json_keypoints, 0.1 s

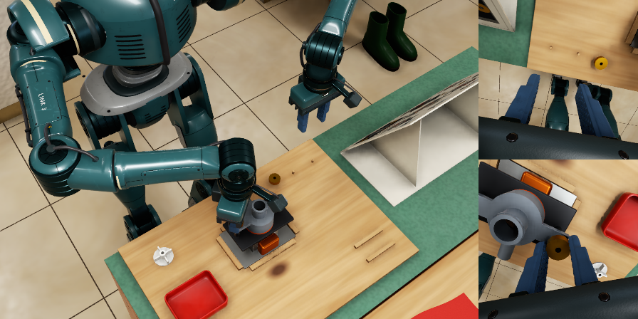R 513 -60 143, 0 0 -100, 63 -77 0, 26. L 416 210 173, 0 0 -100, -1 -100 0, 44. Base. Camera 959 -367 1103, -48 34 -81, 57 82 0
{"right": {"points": [513.8, -59.7, 262.6, 499.0, -42.0, 142.6, 528.0, -77.3, 142.6]}, "left": {"points": [415.5, 210.7, 292.9, 415.4, 178.5, 172.9, 415.7, 242.4, 172.8]}, "base": [0.0, 0.0, 0.000]}

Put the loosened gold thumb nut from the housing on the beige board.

{"right": {"points": [513.3, -59.6, 271.6, 501.6, -45.6, 151.6, 524.4, -73.4, 151.6]}, "left": {"points": [415.5, 210.7, 292.9, 415.3, 178.5, 173.0, 415.7, 242.4, 172.8]}, "base": [-0.1, -0.2, 0.000]}
